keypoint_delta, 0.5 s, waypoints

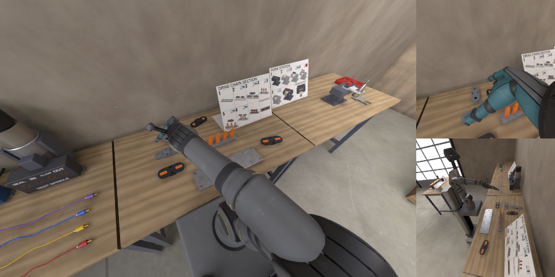R -173 381 380, -70 68 23, 25 -6 97, 60, tips 13 -10 103, 13 87 104, 5 36 62. Base. Head -26 49. Camera 685, 0 75 66, 100 0 0

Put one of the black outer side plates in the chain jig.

R518563599506499525498501482t500513502i500490502m500500499 B500500500 E501500
